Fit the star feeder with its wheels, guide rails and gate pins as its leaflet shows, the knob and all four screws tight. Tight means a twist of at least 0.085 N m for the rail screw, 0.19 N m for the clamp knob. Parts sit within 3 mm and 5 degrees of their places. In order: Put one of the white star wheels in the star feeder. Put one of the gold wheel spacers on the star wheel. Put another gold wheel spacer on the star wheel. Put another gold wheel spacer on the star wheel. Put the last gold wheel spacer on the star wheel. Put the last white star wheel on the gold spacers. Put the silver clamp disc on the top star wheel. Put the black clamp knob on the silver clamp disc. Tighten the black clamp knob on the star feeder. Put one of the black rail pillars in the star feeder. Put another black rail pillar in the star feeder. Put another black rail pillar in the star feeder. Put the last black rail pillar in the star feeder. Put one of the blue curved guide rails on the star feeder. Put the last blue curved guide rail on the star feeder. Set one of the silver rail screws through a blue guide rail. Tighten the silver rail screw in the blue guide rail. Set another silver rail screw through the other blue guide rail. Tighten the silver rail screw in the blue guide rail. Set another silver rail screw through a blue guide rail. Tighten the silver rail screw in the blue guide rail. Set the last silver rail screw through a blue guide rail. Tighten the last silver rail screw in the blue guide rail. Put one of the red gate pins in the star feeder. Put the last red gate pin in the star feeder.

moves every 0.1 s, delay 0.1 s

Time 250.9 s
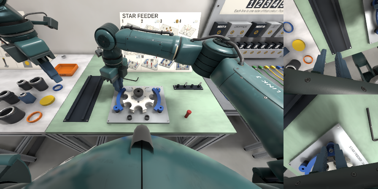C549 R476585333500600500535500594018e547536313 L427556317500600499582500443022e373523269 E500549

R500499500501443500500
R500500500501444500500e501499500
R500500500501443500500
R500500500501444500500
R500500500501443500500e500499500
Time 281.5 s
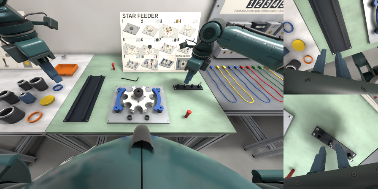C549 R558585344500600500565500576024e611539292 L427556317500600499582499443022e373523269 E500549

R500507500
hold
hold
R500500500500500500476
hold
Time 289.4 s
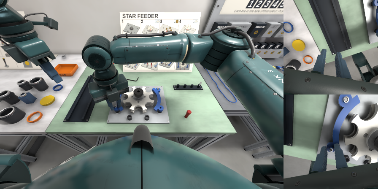C549 R475585308500600500584500555018e550530313 L427556317500600499582499443022e373523269 E500549

R500500500501444500500
R500500501501443500500e501500500
R501500501501442499500
R501500500502443500500
R500500499501443500500
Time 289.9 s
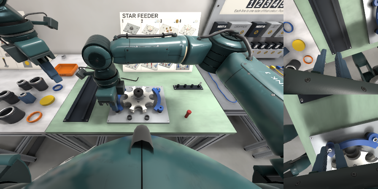C549 R476584308500600500490500600018e550532313 L427556317500600499582500443022e373523269 E500549

R500500500501444500500
R499500500501443500500e500500500
R500499500501442500500
R500499500501444500500
R500500500501444500500
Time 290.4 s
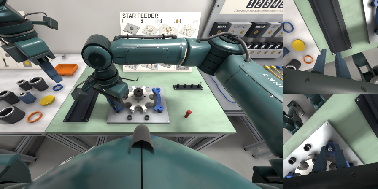C549 R476584308500600500407500537018e550533313 L427556317500600500582500443022e373523269 E500549

R500500500501443500500e500500500
R500500500501443500500
R500500501501443500500
R500500501501443500500
R500500500501448500482e501499500
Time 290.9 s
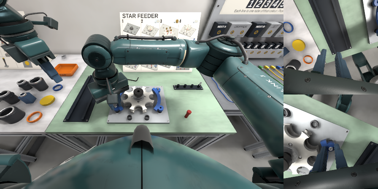C549 R476584308500600500424500435018e549535313 L427556317500600499582500443022e373523269 E500549

R500500499501468500500
R500500500501488500500
R501500501500498500500
hold
hold
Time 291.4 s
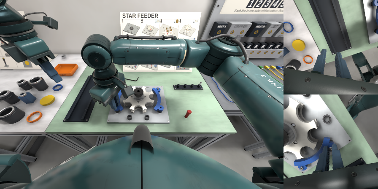C549 R476584308500600500456500410008e549534313 L427556317500600499582499443022e373523269 E500549

R501500501500525500500
R501500501499549500500
R501500501499556500500
R501500501499557500500
R500500501499558500500e501496500
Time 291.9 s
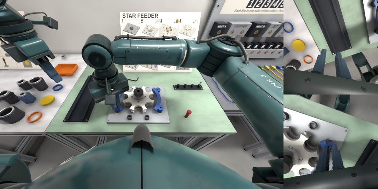C549 R476584308500600500409500459008e550535313 L427556317500600500582500443022e373523269 E500549

R500500500499557500500
R500500500499557500500
R500500500499556500500
R499500500499556500500e501496500
R499500500499558500500
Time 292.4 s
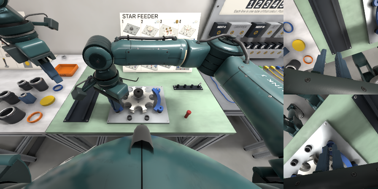C549 R476585308500600500422500562008e550534313 L427557317500600499582500443022e373524269 E500549

R499500501499558500500
R499500501499557500500e499495499
R499500501499556501500
R498500501500557501500
R498500501500558501500
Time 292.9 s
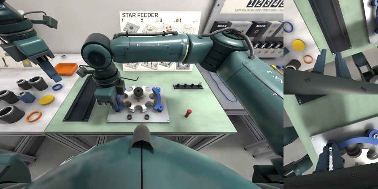C549 R476583308500600500519500598008e550531313 L427555317500600499582500443022e373523269 E500549

R499500502499557501500
R499500502499557501500e501496500
R499500502500556500500
R499500502500557500500
R499500502500557501500e500493499
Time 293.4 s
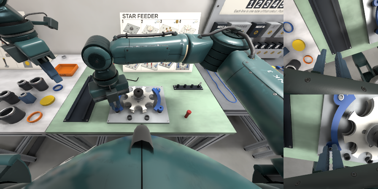C549 R476584308501600500596499528008e550530313 L427556317500600500582500443022e373523269 E500549

R499501502500557501500
R500501502499557500500
R500501502499558500500
R500501502500554500510e500492499
R500501502500533500500
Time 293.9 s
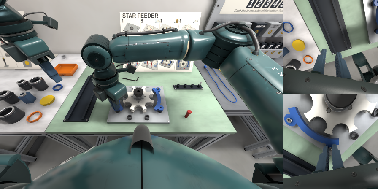C549 R476584308500600500569500428009e550528313 L427556317500600500582500443022e373523269 E500549

R500500501500510500500
hold
R500499500500496500500
R500500500501476500500
R500500500501454500500
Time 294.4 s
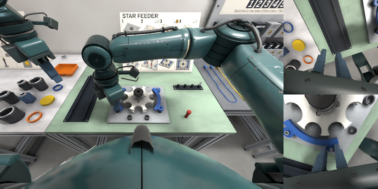C549 R476584308500600500560500420018e550526313 L427556317500600499582500443022e373523269 E500549

R500500500501444500500
R500500500501443500500
R500500499501443500500e499502500
R500500500501444499500
R500500500501443499500
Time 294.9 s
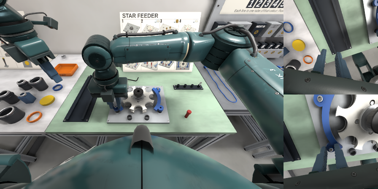C549 R476584308500600500599500513018e550529313 L427556317500600499582499443022e373523269 E500549

R500500500501443500500
R500500500501443500500e500501500
R500500500501443500500
R500500500501443500500
R500500500501443500500
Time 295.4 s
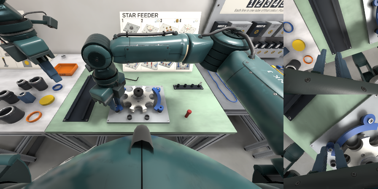C549 R476584308500600500534500594018e550530313 L427556317500600499582500443022e374523269 E500549

R500500500501444499500e498500500
R500500500501443499500
R500500500501444500500
R500501500501443500500
R500500500501443500500
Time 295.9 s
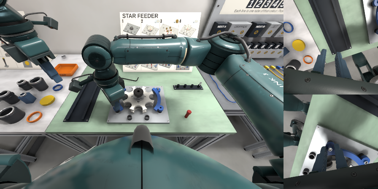C549 R476584308500600500432500573018e550533313 L427556317500600500582500443022e373523269 E500549

R500500500501444500500e500499500
R500500500501443500500
R500500500501443500500
R500500500501443500500
R500500500501442500500
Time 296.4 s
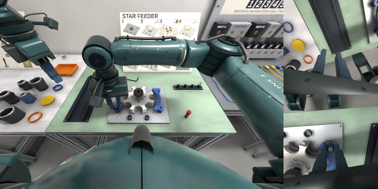C549 R476585308500600500404500474018e550534313 L427556317500600499582500443022e373523269 E500549

R500500500501443500500e501499500
R500500500501447500481
R500500500501468500500
R500500500
R501500501500499500500
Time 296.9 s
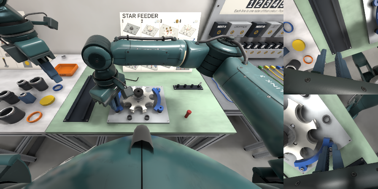C549 R476584308500600500455500411009e549535313 L427556317500600499582499443022e373523269 E500549

hold
hold
R500500501500525500500
R500500501499549500500
R500500501499557500500e501498500
R500500501499557500500
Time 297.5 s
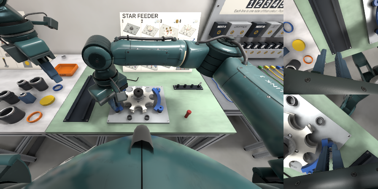C549 R476584308500600500426500433009e549535313 L427556317500600500582500443022e373523269 E500549

R500500501499557500500
R500500501499556500500e502496500
R500500501499557500500
R500500501500557500500
R499500501500557500500
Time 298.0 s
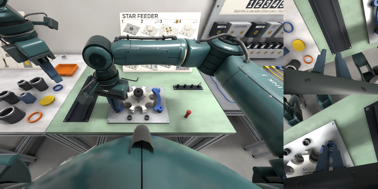C549 R476585308500600500406500534009e550534313 L427556317500600500582500443022e373523269 E500549

R499500501499557500500e501497500
R499500501499557500500
R499500501499557501500
R499500501500558501500e502496500
R499500501500557500500
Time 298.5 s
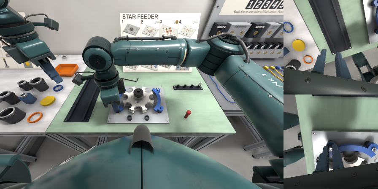C549 R476585308500600500487500599009e550534313 L427557317500600500582500443022e373524269 E500549

R499500501499557500500
R499500502499556501500e499494499
R499500502500556501500
R499500502500557500500
R499500502500558500500
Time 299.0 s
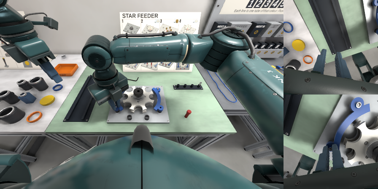C549 R476584308500600500581500558009e550530313 L427556317500600499582500443022e373523269 E500549

R499500502500557501500
R499500502500557501500e501495500
R500500502500558501500
R500500502500557500500e501493499
R500500502499552500510
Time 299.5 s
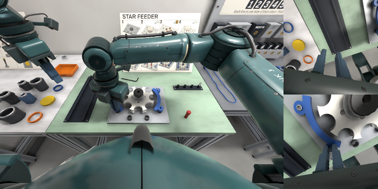C549 R476585308500600500588500453009e550529313 L427557317500600500582500443022e373524269 E500549

R500500502500532500509
R500500501500512500500
hold
R500500500500496500500
R500500500501475500500
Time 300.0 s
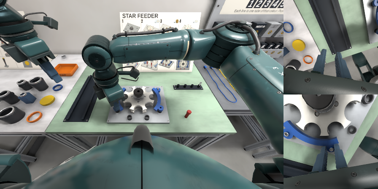C549 R476584308500600500554500416018e550527313 L427556317500600499582500443022e373523269 E500549

R500500500501454500500e500501500
R500500500501444500500
R500500500501443500500
R500500500501444500500
R500500500501443500500
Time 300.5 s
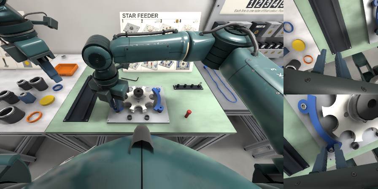C549 R476584308500600500598500481018e550529313 L427556317500600499582499443022e373523269 E500549

R500500500501443499500e498501500
R500500500501443499500
R500500500501443500500
R500501500501443500500
R500500500501443500500e500501500
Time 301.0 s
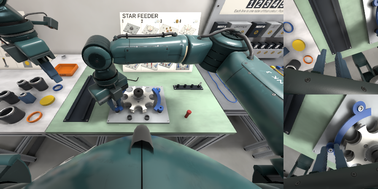C549 R476585308500600500562500578018e550531313 L427556317500600500582500443022e373523269 E500549

R500500500501443500500
R500500500501444500500
R500500500501444500500
R500500500501442500500e499500500
R500500500501443500500
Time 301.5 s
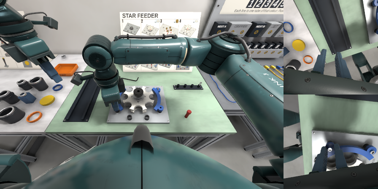C549 R476585308500600500459500591018e550533313 L427556317500600499582499443022e373523269 E500549

R500500500502443500500
R500500500502443500500
R500499500501443500500
R500500500501444499500e500501500
R500500500501444500500
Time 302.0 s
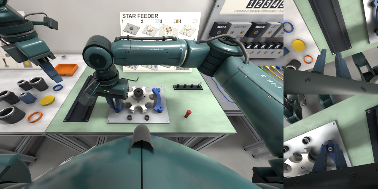C549 R476585308500600500400500506018e550535313 L427556317500600499582500443022e373523269 E500549

R500500500501443500500
R500500500501443500500e501498500
R500500500501447500482
R500500500501467500500
R500500500500488500500
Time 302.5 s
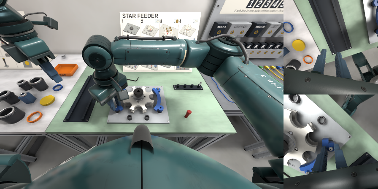C549 R476585308500600500446500416014e550535313 L427556317500600500582500443022e373523269 E500549

hold
hold
hold
R501500501500525500500
R501500501500549500500
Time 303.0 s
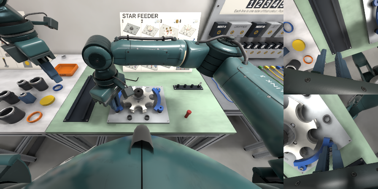C549 R475585308500600500451500413009e550535313 L427556317500600500582500443022e373523269 E500549

R501500501499557500500
R501500501499558500500e501498500
R500500501499557500500
R500500500499558500500
R500500500499557500500e501497500
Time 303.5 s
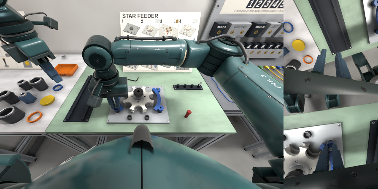C549 R476585308500600500400500503009e550535313 L427556317500600500582500443022e373523269 E500549

R500500500499557500500
R499500500499557500500
R499500501499557500500e501497500
R499500501499557501500
R499500501499556501500e502497500
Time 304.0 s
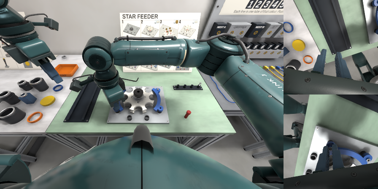C549 R476585308501600500456500590009e550534313 L427557317500600500582500443022e373524269 E500549

R499501501499557501500
R498501501499557500500
R498501502499558500500e498494499
R498501502500558501500
R499501502500557501500
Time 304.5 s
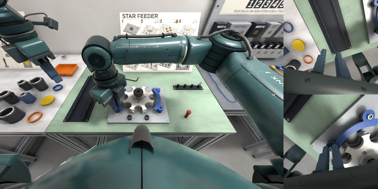C549 R476584308501600500559500581009e549531313 L427556317500600500582500443022e373523269 E500549

R499501502500557501500
R499501502500557501500
R499501503499557500500e501496500
R499501503499558500500
R500501503500558500500
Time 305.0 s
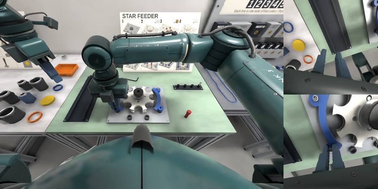C549 R476585308501600499599499485009e550530313 L427556317500600500582500443022e373524269 E500549

R500501503500557500500e501493499
R500501502500553500510
R500501502501533500509
R500501502501511500500
R500500500
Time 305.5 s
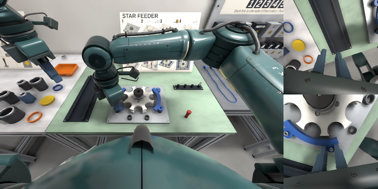C549 R476585308500600500555500416018e550527313 L427556317500600499582499443022e373523269 E500549

R500500500500496500500
R500500500500476500500
R500500500501454500500
R501500500501445500500
R500500500501443500500e499502500
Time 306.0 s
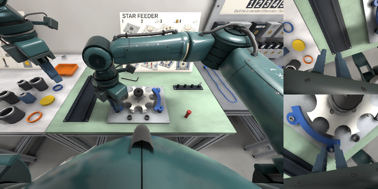C549 R476585308500600501586500450018e550528313 L427556317500600500582500443022e373523269 E500549

R500499500501443500500
R500499500501442499500
R500500500501443499500
R500501500501444500500e499502500
R500500500501443500500
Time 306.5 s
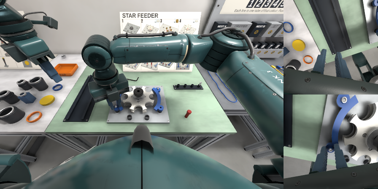C549 R476584308500600500585500553018e550530313 L427556317500600499582500443022e373523269 E500549

R500499500501442500500
R500500499501443500500
R500500500501444499500e498500500
R500500501501443499500
R500500500501442500500
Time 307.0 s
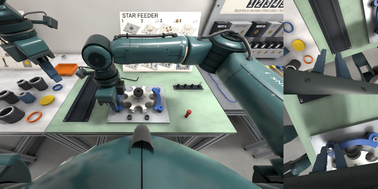C549 R476584308500600500492500600018e550532313 L427556317500600500582500443022e373523269 E500549

R500501500501443500500
R500500500501443500500e500501500
R500500500501442500500
R500500500501443500500
R500500500501443500500
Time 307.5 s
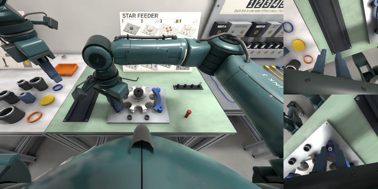C549 R476585308500600500407500538018e550534313 L427556317500600499582499443022e373523269 E500549

R500499500501444500500e500500500
R500500500501444500500
R500500500501443500500
R500500500501443500500
R500500500501447500482e501499500
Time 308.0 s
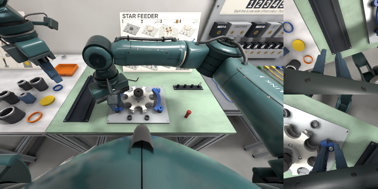C549 R476585308500600500423500436018e550535313 L427556317500600500582500443022e373523269 E500549

R500500500501467500500
hold
R500500501500499500500
hold
hold
R500500501500525500500
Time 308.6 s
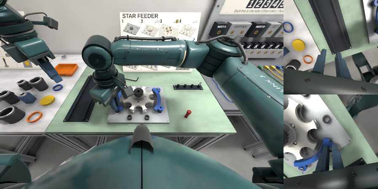C549 R476584308500600500455500411008e549535313 L427556317500600500582500443022e373523269 E500549

R501500501499549500500
R500500501499557500500
R500500501499558500500e501497500
R500500501499558500500
R500500501499557500500
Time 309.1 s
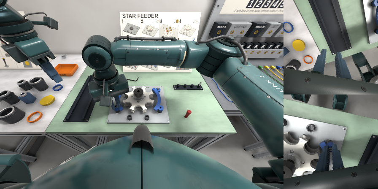C549 R476585308500600500404500471008e549535313 L427556317500600500582500443022e373523269 E500549

R500500501499557500500e501498500
R500500501500556500500
R499500501500557500500
R499500501499556500500e501497500
R499500501499557501500
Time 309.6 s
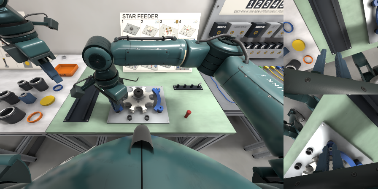C549 R476585308501600500430500571008e549534313 L427556317500600500582500443022e373524269 E500549

R499500501500557501500
R499500501500556500500e499494499
R499500501499557500500
R499500501500557501500
R499500502500557501500
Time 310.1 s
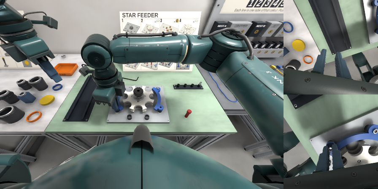C549 R476584308501600500530500595008e550531313 L427555317500600499582500443022e373523269 E500549

R499500502499557501500
R500500501499557500500e500495500
R500500501499556500500
R500500501499557500500
R500501501499558500500
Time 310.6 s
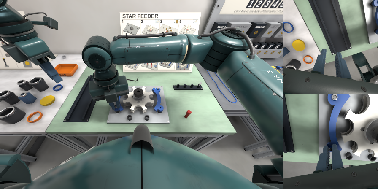C549 R476585308500600500598500518008e550530313 L427556317500600500582500443022e373523269 E500549

R500501501500557500500e500493499
R500501501500556500500
R499501501500552500510
R499501501500533501500
R500500501500511501500
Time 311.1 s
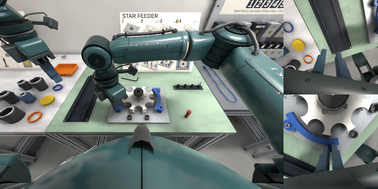C549 R476585308501600500563500422008e549528313 L427556317500600499582500443022e373523269 E500549

R501500500
R500500500500496500500
R500500500500477500500
R500500500501456500500e499501500
R500500500501446500500
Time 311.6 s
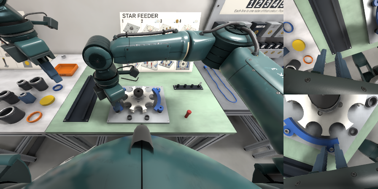C549 R476585308500600500566500425018e550528313 L427556317500600499582500443022e373523269 E500549

R500499499501445500500
R500500500501446500500
R500500501501446499500
R500500500501445499500e499501500
R499500499501445500500
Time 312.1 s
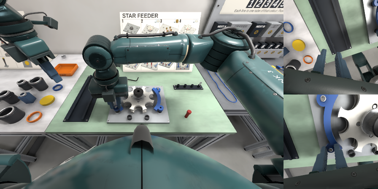C549 R476584308500600500598500519018e550531313 L427556317500600499582500443022e373523269 E500549

R500500500501446500500
R500500500501445500500
R500499500501445500500e499500500
R500500500501446500500
R500500500501446500500
